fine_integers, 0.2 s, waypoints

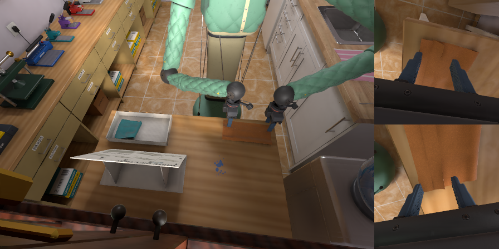R 611 19 49, 15 1 -99, 99 0 15, 52. L 623 231 49, 14 -1 -99, 99 0 14, 52. Base. Camera 1157 -110 868, -52 -11 -85, -12 99 -5
61111,1851,4867,21389,21495,1710,5195,62309,23102,4934,21435,21428,1494,5190,0,0,0

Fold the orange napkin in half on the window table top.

61295,2123,5124,22058,22162,287,5695,62489,22784,5168,22153,22146,97,5690,6,-7,-1
